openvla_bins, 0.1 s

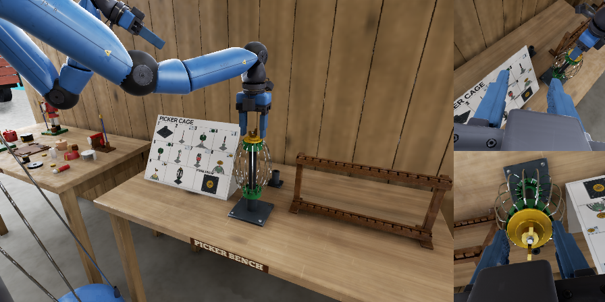R 82 -58 778, 3 92 39, -88 -16 44, 54. L -219 -352 813, 79 49 36, 18 38 -91, 49. Base. Camera 1309, -3 -92 -40

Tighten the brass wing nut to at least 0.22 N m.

128 128 128 127 91 112 147 128 128 128 128 128 128 132 128 128 128
